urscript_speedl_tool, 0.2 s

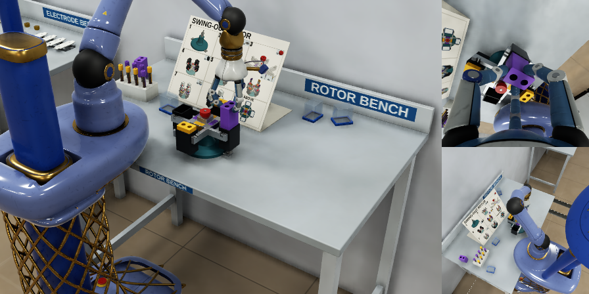R 26 773 1462, -1 100 -1, -56 -1 -83, 33, tips 0 -22 145, 20 13 146, -23 13 146. Base. Camera 943, 0 53 85, 100 1 0

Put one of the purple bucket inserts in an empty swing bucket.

speedl(in_tool([-0.001, 0.004, 0.083, 0.00, 0.00, 0.00]), a=5)
rq_move(222)
set_thumb([0.000, 0.000, 0.000])
set_index([0.000, 0.000, 0.000])
set_middle([0.000, 0.000, 0.000])
set_base([0.000, 0.000, 0.00])
